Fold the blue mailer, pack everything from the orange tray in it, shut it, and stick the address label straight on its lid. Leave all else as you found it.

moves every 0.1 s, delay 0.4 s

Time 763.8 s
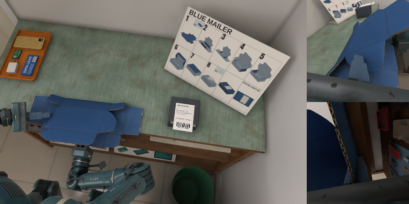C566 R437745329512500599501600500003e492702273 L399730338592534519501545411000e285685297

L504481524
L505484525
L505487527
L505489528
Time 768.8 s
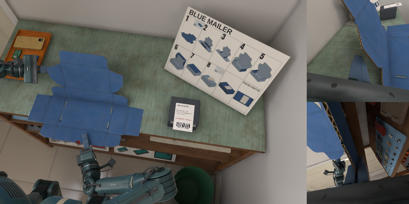C566 R433744321471520594497598478003e510688267 L406719384592535518501544410000e308683318

R501499502483500503500
R501499502483500503500
R501499501483500502500
R500500501483500502500
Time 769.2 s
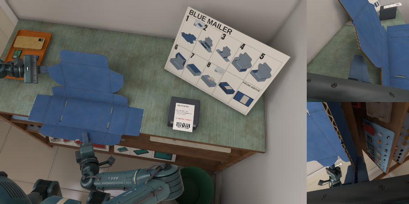C566 R433743322470541586493589456003e513681269 L406718384592535518501544410000e308682318

R500500502483500502500
R500500502483500502500e499474515
R500501502483500502500
R500501502483500502500
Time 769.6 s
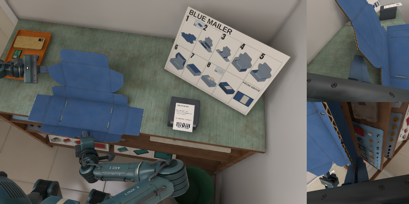C566 R433741322468559574490576436003e516672272 L406718384592535518501544410000e308682318

R500501502482500502500
R500502502482500502500
R500502502483500502500e493478514
R501502501483500502500e492481512
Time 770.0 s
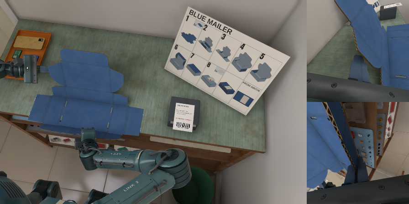C566 R433740323466573558488558420003e515661278 L406718384592535518501544410000e308682318

R501502501483500502500e489480515
R501503502483500502500e486478516 Le500501500
R501503503483500502500e485484515
R501503504484501502500e489494511
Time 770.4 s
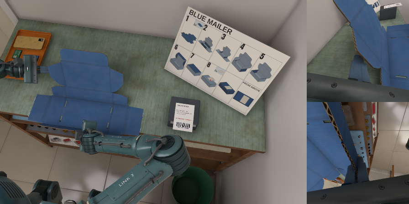C566 R433740324462584539486536408003e512651283 L406719384592535518501544410000e308682318

R501503503485501502500e495507505
R500503501490500501500
hold
hold
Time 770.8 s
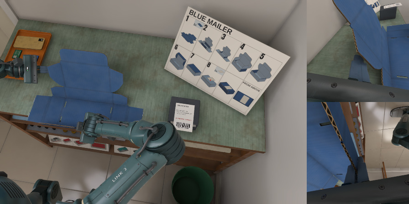C566 R433739326459590517485512402003e507644289 L406719384592535518501544410000e308683318

hold
R500503500492500501500
R501503501486500502500
R501503502483500502500
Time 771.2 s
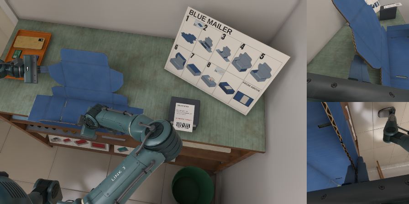C566 R433739326457590508485501401003e507645289 L406718384592535518501544410000e308683319

R501504502482500502500
R500504503482500502500
R500504503482500502500
R500504502483500502500e483515513
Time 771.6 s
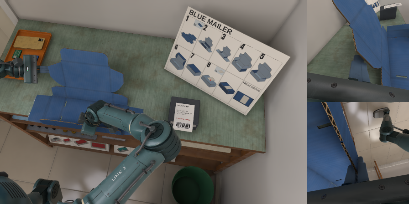C566 R434739327456590496485488402003e506650290 L406718384592535518501544410000e308683319

R500504501484499502500
R500503500490499501500
R500503499496500500500
R500502499499500500500
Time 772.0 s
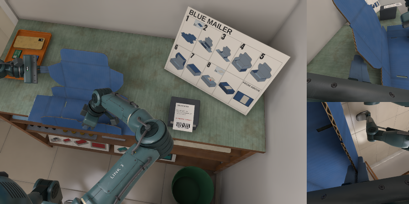C566 R434739328452583472486462409003e500657294 L406718384592535518501544410000e308683319

hold
hold
R500502499501500500500
R500502498506500499500
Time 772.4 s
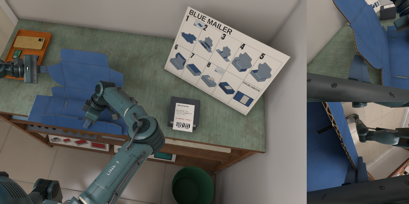C566 R434740329451578463487451414003e498659296 L406718384592535518501544410000e308683319

R500502497512500498500
R500502496516500497500e514485490
R500502496517500497500
R500502496517500497500
R500503496516500497500
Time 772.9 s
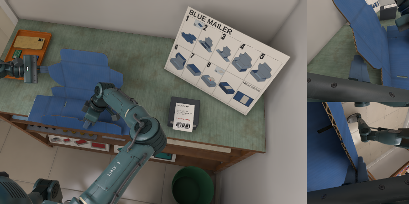C566 R434739328452582470486460410003e501657294 L406718384592535518501544410000e308683319

R500503496516499497500
R500502496515499497500e507492493
R500501497509500498500
R500502498503500499500
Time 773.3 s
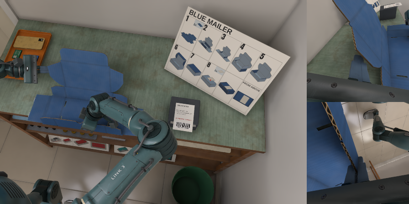C566 R433739327455589494485485402003e506650290 L406719384592535518501544410000e308683318

hold
hold
hold
hold
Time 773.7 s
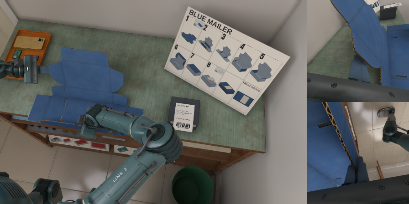C566 R433739326457590507485501401003e508647288 L406718384592535518501544410000e307683319

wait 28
Re498498502 L497504503495498500500e503495500
L493508505489496501500
L491509506487496501500
L491510506487496501500
L491509505487496501500
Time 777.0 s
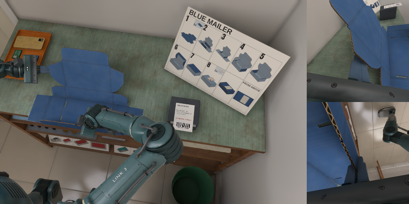C566 R433739326457590508485501401003e508647288 L406719384592535518502542409000e308682319

L492509504487496501500
L492511503487496501500
L492512501487496502500
L494516497489497504500
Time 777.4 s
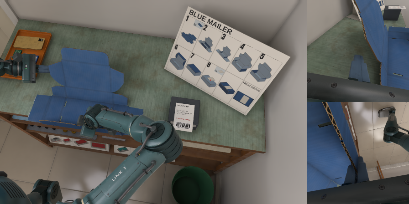C566 R433739326457590508485501401003e507646289 L402723386590540516507523403000e309680320

L497520493491498506500
L502521488494501507500
L505520485498503507500
L509519484499504507500
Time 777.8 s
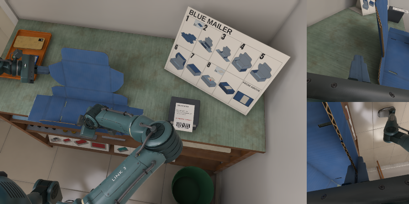C566 R433739326457590508485501401003e507646289 L398729386588546513512505401000e310680321

L511517486500504506500
L508509492500503504500
L502503498
hold
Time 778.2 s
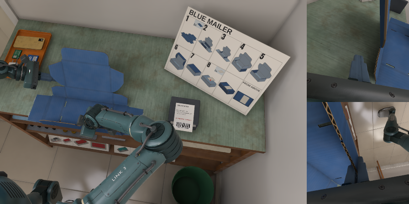C566 R433739326457590508485501401003e508646289 L400737380583555508509500400000e311679322

hold
L499500494
L498499488
L498499485500501500500
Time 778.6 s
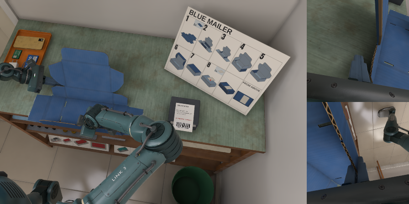C566 R433739326457590508485501401003e507646289 L402740378581558506507500400000e313679322

L499498485
L499499485
L498499485500501500500
L498499485
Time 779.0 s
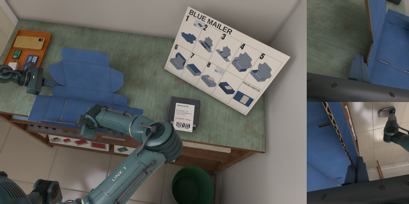C566 R433739326457590508485501401003e508646289 L402739374581558505506500400000e310678321

L498499485
L499499485500501500500
L501498486
L503499485500502500500
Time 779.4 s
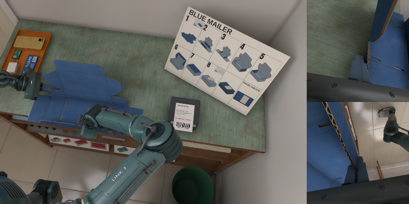C566 R433739326457590507485501401003e507646289 L401739368581558505505501400000e305677319

L505499485
L508500484499502500500
L512501484
L516502485499503500500
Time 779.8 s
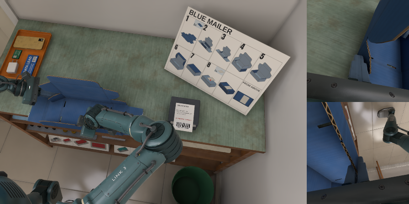C566 R433739326457590507485500401003e508647289 L401738362581558504504501400000e302676318

L519502486e511499507
L519502491
L516500497
L510500499
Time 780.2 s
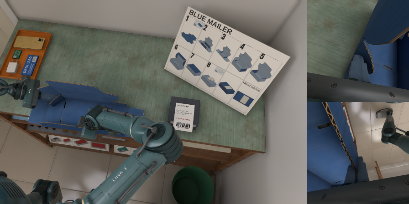C566 R434740325457590506485499401003e508647288 L404737358581558504504501400000e302675319

L504500500
hold
hold
hold
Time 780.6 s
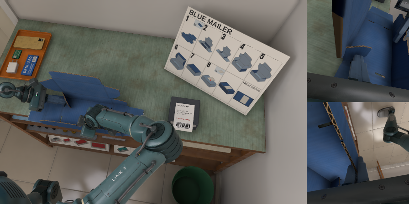C566 R433739326457590507484500401003e508646289 L410738355581558502502501400000e306674321

L503500501
L507500502
L508500502
L508500503500499500500
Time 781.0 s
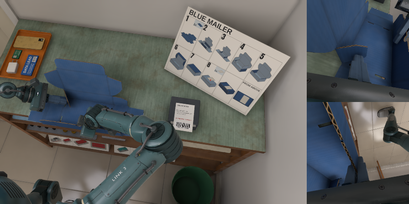C566 R433739326457590507484500401003e508646288 L410738355581558502502501400000e306674321

L507500504
L507501504500499500500
L507501505500498499500
L507501507
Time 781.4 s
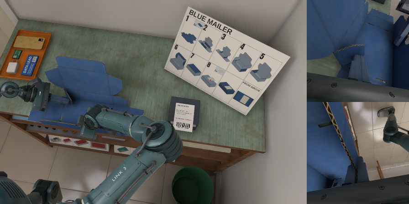C566 R433739326457590507484500401003e508646288 L413738356581558502503501400000e309674322

L506500507500498500500
L505500505
L503500504500499500500
hold
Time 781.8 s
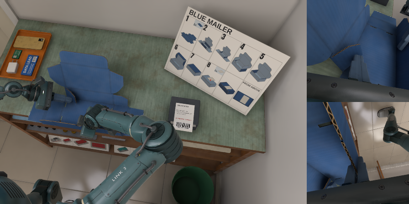C566 R433739326457590507484500401003e508646288 L416738358582557504505501400000e311675323

hold
hold
hold
hold
